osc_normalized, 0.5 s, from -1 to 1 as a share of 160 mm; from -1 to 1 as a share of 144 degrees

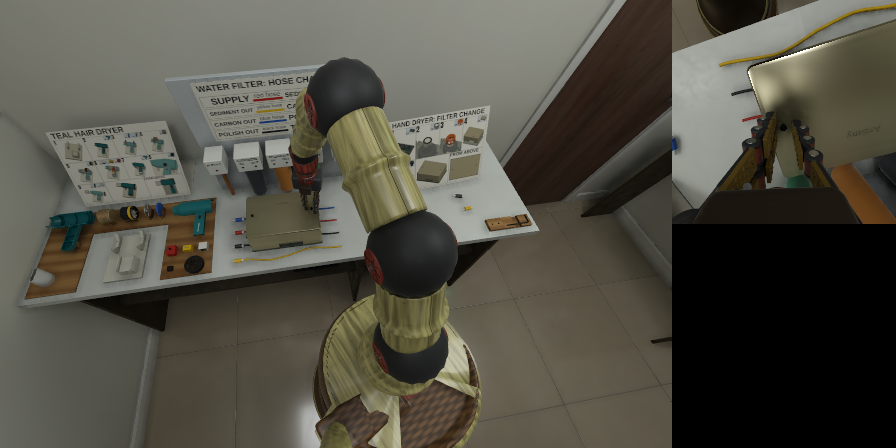R 589 -80 129, 0 0 -100, 60 80 0, 20. Head -32 59. Camera 37 155 994, 44 -27 -86, -52 -85 0

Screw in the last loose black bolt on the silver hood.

[-0.002, -0.002, -0.002, -0.002, -0.001, 0.087, 1.00, 0.000, 0.000]
